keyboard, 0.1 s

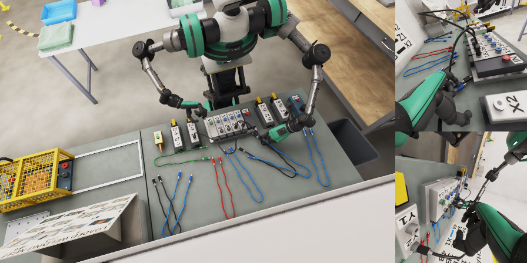R -60 850 493, 44 46 -77, 87 0 50, 11, tips 18 29 106, 17 65 107, 7 43 74, -10 40 66, -21 39 59. L 296 968 460, -18 93 31, 87 0 49, 44, tips 15 -6 120, 15 -87 121, 6 -44 74, -10 -40 66, -21 -39 60. Base. Camera 992, -8 89 45, 100 9 0

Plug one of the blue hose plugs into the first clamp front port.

L> d1 f1 x1
